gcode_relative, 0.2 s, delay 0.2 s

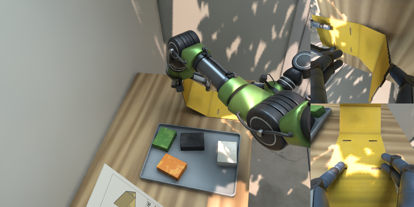R 584 -77 21, 71 42 -57, 56 -82 10, 75, tips 0 -45 145, 12 47 147, -12 47 147. L 718 43 107, -15 -41 -90, 80 48 -35, 81, tips 0 50 145, 12 -48 147, -12 -48 146. Base. Camera 219 551 774, 59 -38 -71, -67 -73 -16

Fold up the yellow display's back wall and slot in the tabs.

T1 G91 G1 X0.0 Y0.0 Z0.0 A0.0 B0.0 C0.0 S78.0
T2 G91 G1 X-0.1 Y0.5 Z-12.1 A-0.6 B0.6 C0.0 S89.6
T2 M100 (thumb) 0.0 2.1 0.0
T2 M100 (index) 0.0 -1.3 0.1
T2 M100 (middle) 0.0 -1.3 0.1
